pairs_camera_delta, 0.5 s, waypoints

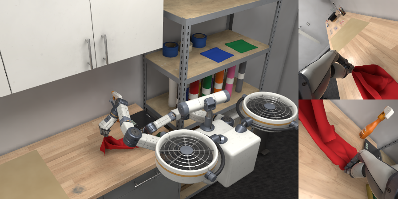R -62 292 2099, 0 83 55, -58 -45 68, 0, tips 14 42 125, 18 49 125, 4 50 125, -10 40 58, -21 40 53. L -257 210 1932, 1 83 55, 86 -28 42, 0, tips 16 -44 124, 27 -49 125, 6 -44 122, -10 -43 56, -22 -42 51. Camera 2326, 0 -83 -55

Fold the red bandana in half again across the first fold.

R: position x=-5 y=-40 z=-11 rotation rx=+3.0 ry=-2.4 rz=+0.6 grip=+1 thumb thumb_x=+5 thumb_y=+30 thumb_z=-14 index index_x=+2 index_y=-13 index_z=-5 middle middle_x=+1 middle_y=-12 middle_z=-7 ring ring_x=-1 ring_y=+2 ring_z=-2 little little_x=+0 little_y=+1 little_z=-2 | L: position x=-41 y=-14 z=+1 rotation rx=-1.5 ry=+2.1 rz=+6.0 thumb thumb_x=+2 thumb_y=-28 thumb_z=-14 index index_x=-9 index_y=+15 index_z=-6 middle middle_x=-1 middle_y=+7 middle_z=-5 ring ring_x=+0 ring_y=+0 ring_z=+0 little little_x=+0 little_y=+0 little_z=+0
